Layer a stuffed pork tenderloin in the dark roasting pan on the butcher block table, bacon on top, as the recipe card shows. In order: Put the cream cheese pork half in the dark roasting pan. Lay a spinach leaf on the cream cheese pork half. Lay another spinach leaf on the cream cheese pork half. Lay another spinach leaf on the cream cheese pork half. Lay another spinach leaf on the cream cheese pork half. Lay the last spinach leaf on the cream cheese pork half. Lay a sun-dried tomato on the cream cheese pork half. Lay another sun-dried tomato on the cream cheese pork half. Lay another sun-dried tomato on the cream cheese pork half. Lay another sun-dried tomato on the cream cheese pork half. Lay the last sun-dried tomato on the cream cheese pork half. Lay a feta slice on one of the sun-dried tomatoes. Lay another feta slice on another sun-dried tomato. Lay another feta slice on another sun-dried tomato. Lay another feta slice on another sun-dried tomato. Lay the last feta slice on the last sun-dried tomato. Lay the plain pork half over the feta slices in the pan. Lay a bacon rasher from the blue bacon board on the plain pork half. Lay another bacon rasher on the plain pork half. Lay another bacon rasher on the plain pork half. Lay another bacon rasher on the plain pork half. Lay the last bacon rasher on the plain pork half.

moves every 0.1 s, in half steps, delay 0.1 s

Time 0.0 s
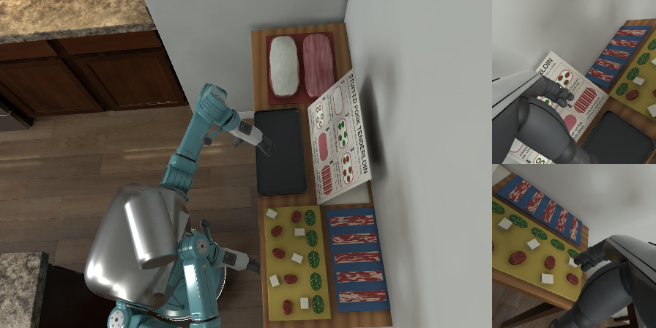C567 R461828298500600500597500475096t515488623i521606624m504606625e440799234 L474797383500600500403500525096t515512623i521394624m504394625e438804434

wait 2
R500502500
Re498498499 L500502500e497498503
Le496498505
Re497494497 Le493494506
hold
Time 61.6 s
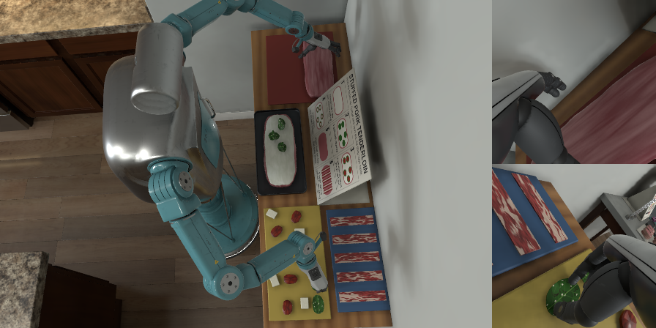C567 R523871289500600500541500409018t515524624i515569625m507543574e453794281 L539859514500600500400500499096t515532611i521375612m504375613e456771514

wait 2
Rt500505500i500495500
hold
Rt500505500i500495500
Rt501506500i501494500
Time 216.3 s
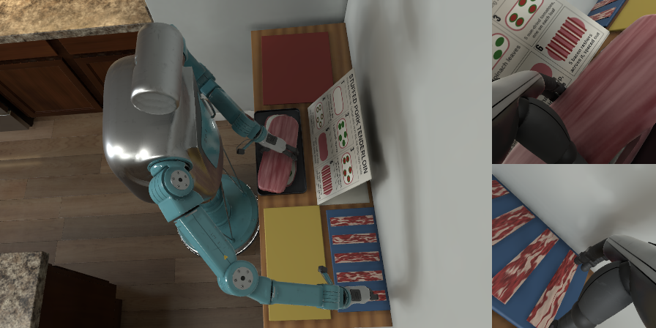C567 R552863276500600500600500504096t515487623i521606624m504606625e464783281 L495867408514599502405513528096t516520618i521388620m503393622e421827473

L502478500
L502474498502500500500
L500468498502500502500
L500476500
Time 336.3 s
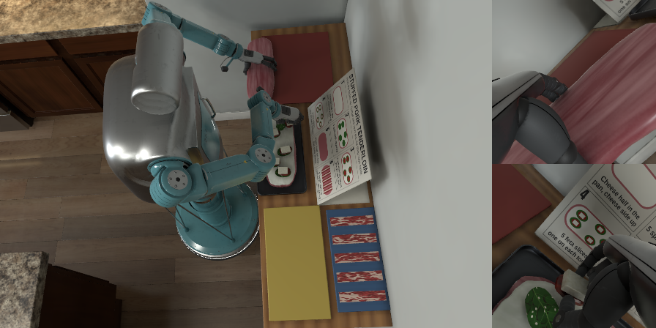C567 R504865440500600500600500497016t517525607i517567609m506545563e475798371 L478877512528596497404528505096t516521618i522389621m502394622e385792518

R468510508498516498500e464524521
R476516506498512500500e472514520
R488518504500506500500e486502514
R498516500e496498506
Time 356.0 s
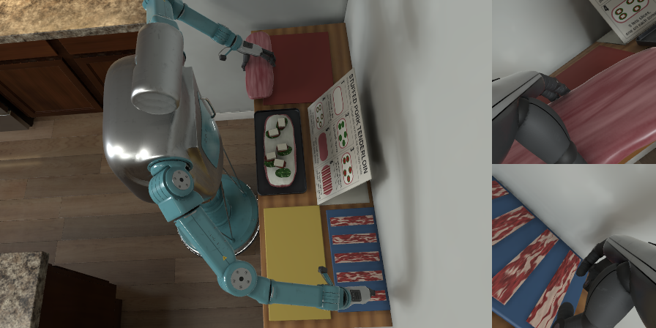C567 R552863276500600500600500504027t516517606i516576608m506543574e464785282 L476869512524595481403525503096t516521618i522389621m502394622e390780525

hold
L500506500
L500516500
L500520500
L500518500
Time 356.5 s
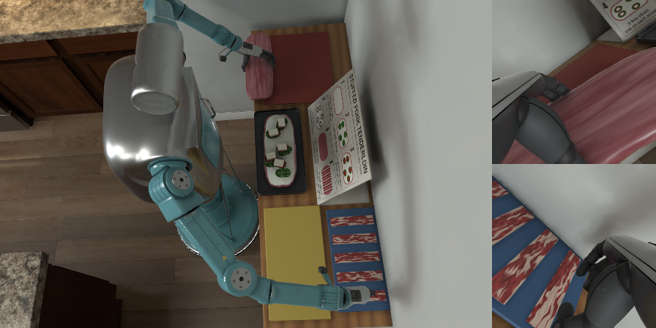C567 R552863276500600500600500504027t516517606i516576608m506543574e464785282 L476871512524595481403525502096t516521618i522389621m502394622e391783525

L500514500
L500508500
L500504500
L500502500
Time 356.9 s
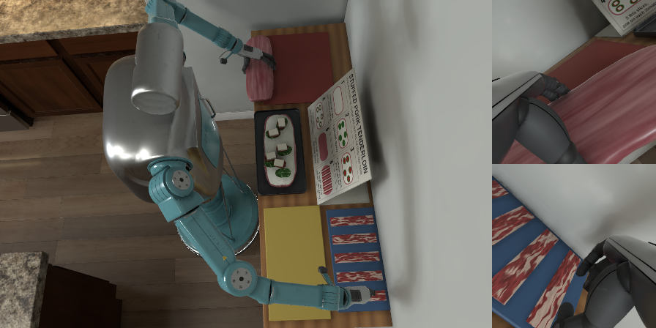C567 R552863276500600500600500504027t516517606i516576608m506543574e464785282 L476874512524595481403525503096t516521618i522389621m502394622e391785524

hold
hold
hold
R498478504e496480486 L500498500504500498500
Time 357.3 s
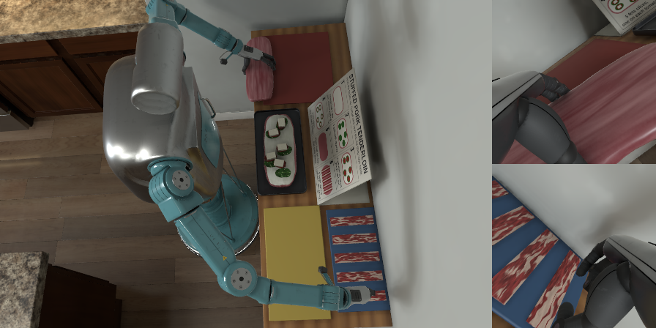C567 R552863276500600500600500504027t516517606i516576608m506543574e464785282 L476875512524595480403525503096t516521618i522389621m502394622e391785524

R494460514 L500498500506500500500
R479462540500494500500 L498498498506500500500
R467476569500488500500 L500496500508500500500
R457488591500484500500 L500498498508500500500
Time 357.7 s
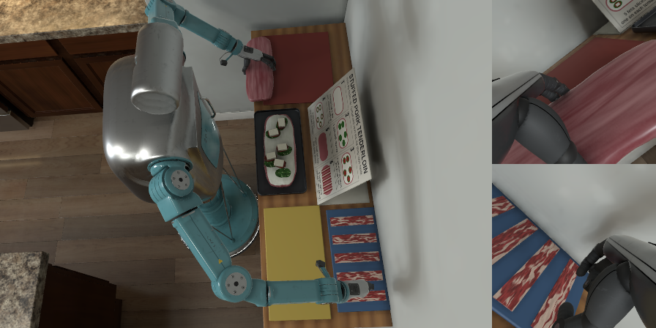C567 R549856284501600500600499508027t516517606i516576608m506543574e459779276 L476875512525596485403525504096t516521618i522389621m502394622e390787523

R452496601500484502500 L500498500508500500500
R448500605502482502500 L500498500508500500500
R448498605502482500500 L500496498508500500500
R448500605502482500500 L500496498506500500500
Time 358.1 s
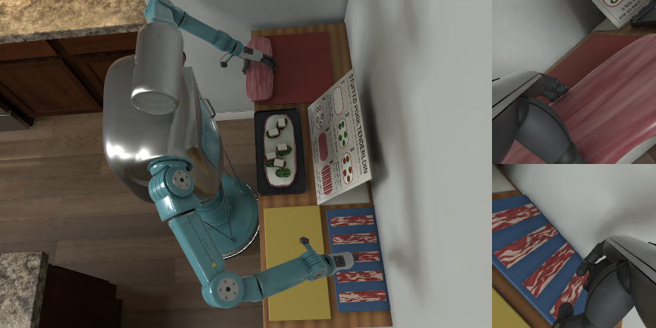C567 R538855306501600500598500521027t516517606i516576608m506543574e454778273 L477876512525596490403525505096t516521618i522389621m502394622e389788522

R450500605500482502500 L500498498506500500500
R450502605500482502500 L500500498508500502500
R450502605502482500500e510518512 L500498500508500502500
R452502605502482500500e514522516
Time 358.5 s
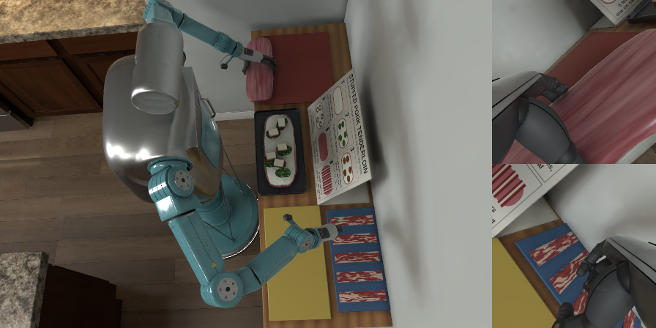C567 R528856329500600500594500534027t516517606i516576608m506543574e455781274 L477876512524597494403524506096t516521618i522389621m502394622e388789521

R450502605500482500500e516528522
R450502603500482502500
R450502603500480502500
R448504605500472500500
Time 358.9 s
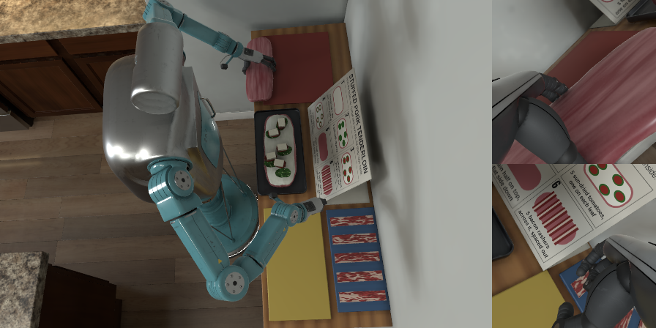C567 R517856351500600500589500546027t516517606i516576608m506543574e458788280 L477876512524597495403524506096t517521618i522389621m502394622e388789521

R448504605500466500500
R450506603500462500500
R452508603502462500500
R450510603502462500500e535528555
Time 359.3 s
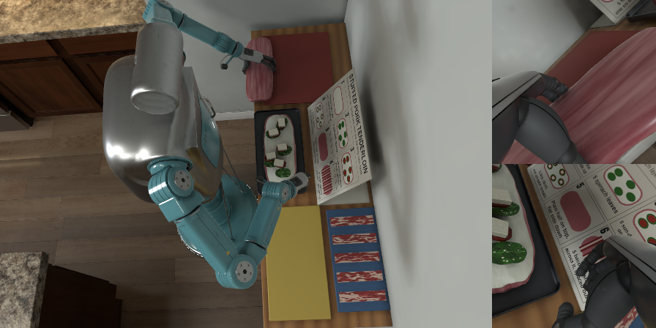C567 R507857374500600500574500568027t516517606i516576608m506543574e464796290 L477876512524597495403524506096t517521618i522389621m502394622e388789521

R450508601500464500500
R453506593500466500500
R457508581500470502500
R469518558500480502500
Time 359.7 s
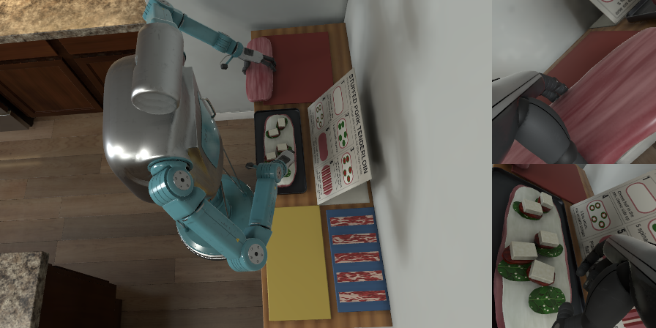C567 R497859394500600499554500584027t516517606i516576608m506543574e470801302 L477876512524597495403524506096t517521618i522389621m502394622e388789521

R481524536502488500500
R492518516
hold
R500500500500500500500
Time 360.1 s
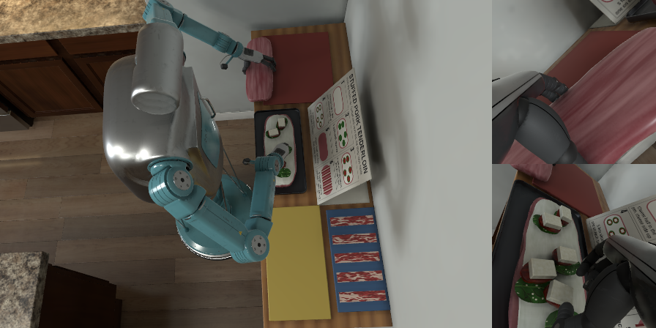C567 R494863398500600500550500587027t516517606i516576608m506543574e471804306 L477876512524597495403524506096t517521618i522389621m502394622e388789521

hold
R500502500
R500518500500496500500
R498534500500492500500
R500536500
R500530498
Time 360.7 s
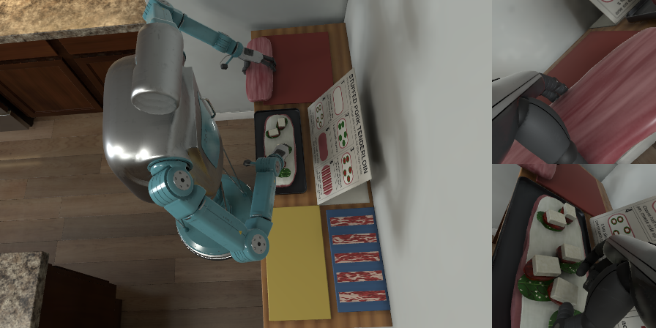C567 R494867399500600500547500588027t516517606i516576608m506543574e470805307 L477876512524597495403524506096t517521618i522389621m502394622e388789521

R500522498
R500514500
R500508500
hold
